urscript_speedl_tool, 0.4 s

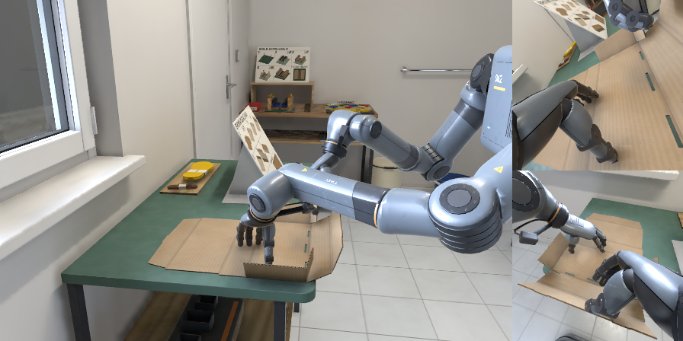R 165 380 934, 20 83 -52, -93 33 16, 38, tips 18 17 123, 26 72 125, 6 71 125, -15 71 121. L 8 473 873, -2 100 3, 28 3 -96, 96, tips 17 13 121, 29 -106 123, 6 -108 124, -18 -107 121. Base. Camera 489, 0 29 96, 100 1 0

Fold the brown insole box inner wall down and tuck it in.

speedl(in_tool([0.011, -0.049, -0.020, -0.57, -0.15, -0.28]), a=5) # right
rq_move(94) # right
set_thumb([0.000, 0.007, 0.003]) # right
set_index([0.001, 0.012, -0.002]) # right
set_middle([0.000, 0.022, 0.001]) # right
set_ring([-0.003, 0.017, -0.002]) # right
speedl(in_tool([0.000, 0.000, 0.000, 0.00, 0.00, 0.00]), a=5) # left
rq_move(19) # left
set_thumb([0.000, 0.000, 0.000]) # left
set_index([0.000, 0.000, 0.000]) # left
set_middle([0.000, 0.000, 0.000]) # left
set_ring([0.000, 0.000, 0.000]) # left
set_base([0.000, 0.000, 0.000])
